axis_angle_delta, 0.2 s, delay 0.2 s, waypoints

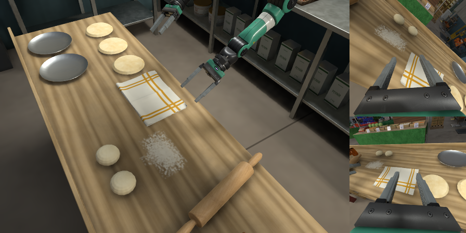R 146 -146 207, 86 31 -41, 24 -95 -22, 48. L 201 206 136, 87 3 -50, 35 -75 57, 65. Base. Camera 665 839 825, -36 -59 -72, -85 53 0

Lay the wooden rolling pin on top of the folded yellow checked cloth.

right position: 0.0 0.1 -0.1; rotation: -0.43 -0.25 0.87 0.7
left position: 7.1 8.6 -5.8; rotation: -0.68 0.06 0.73 50.4; gripper: 8.0
base: 0.0 0.0 0.0
